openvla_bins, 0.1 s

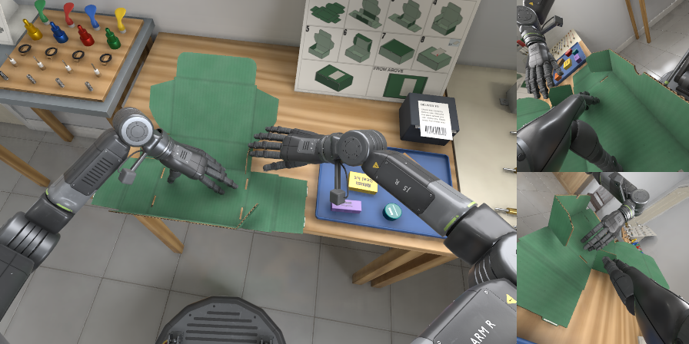R 80 -27 782, -7 17 98, -97 -26 -2, 29, tips 56 104 74, 27 143 97, 6 152 103, -18 144 97, -40 123 85. L -163 33 796, -3 48 87, -98 -18 6, 96, tips 14 16 122, 21 -120 117, 5 -151 105, -15 -122 116, -32 -111 98. Base. Camera 1528, -1 -46 -89

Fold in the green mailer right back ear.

130 130 122 124 128 126 73 128 128 128 128 128 128 127 127 129 128 128 128 128 128 128 128 128 128 128 128 128 255 128 128 128 128 128 128 128 128 128 128 128 128 128 128 128 128 128 128
